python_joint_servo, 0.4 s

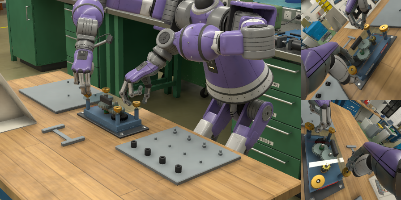R joints 137 42 -117 102 91 -36 15, 558 -84 101, 2 1 -100, 69 72 2, 0, tips 17 53 119, 24 57 124, 9 56 124, -10 43 56. L joints 127 51 -102 128 58 -61 62, 473 88 96, 0 0 -100, -91 42 0, 37, tips 15 -21 125, 24 -72 125, 6 -73 125, -10 -40 66. Torso joints 402. Base. Camera 1408 1311 662, -59 -73 -34, -78 63 1
right.servo_j([2.393, 0.736, -2.041, 1.784, 1.584, -0.636, 0.265])
right.gripper.move(0.000)
right.move_thumb(0.017, 0.053, 0.119)
right.move_index(0.024, 0.057, 0.124)
right.move_middle(0.009, 0.056, 0.124)
right.move_ring(-0.010, 0.043, 0.056)
left.servo_j([2.216, 0.886, -1.785, 2.232, 1.012, -1.071, 1.083])
left.gripper.move(0.037)
left.move_thumb(0.015, -0.021, 0.125)
left.move_index(0.024, -0.072, 0.125)
left.move_middle(0.006, -0.073, 0.125)
left.move_ring(-0.010, -0.040, 0.066)
torso.move(0.402)
base.move(0.000, 0.000, 0.000)

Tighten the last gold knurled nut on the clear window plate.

right.servo_j([2.319, 0.750, -1.970, 1.719, 1.768, -0.681, -0.085])
right.gripper.move(0.010)
right.move_thumb(0.015, 0.030, 0.124)
right.move_index(0.024, 0.066, 0.125)
right.move_middle(0.008, 0.066, 0.125)
right.move_ring(-0.010, 0.041, 0.064)
left.servo_j([2.215, 0.884, -1.785, 2.230, 1.012, -1.071, 1.084])
left.move_index(0.024, -0.073, 0.125)
left.move_ring(-0.010, -0.040, 0.065)
